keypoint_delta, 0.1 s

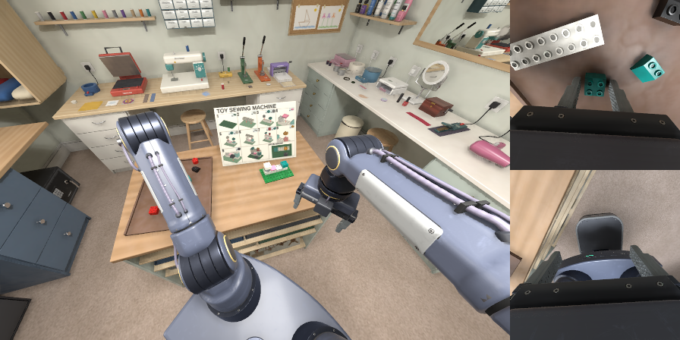R 169 429 213, 0 100 0, 82 0 -57, 110. L -418 662 515, 0 100 0, 96 0 -26, 45. Base. Camera 691, 0 75 66, 100 0 0

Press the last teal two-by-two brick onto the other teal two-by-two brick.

R500500500500500500500500500 L500500500464500510534500491 B500500500
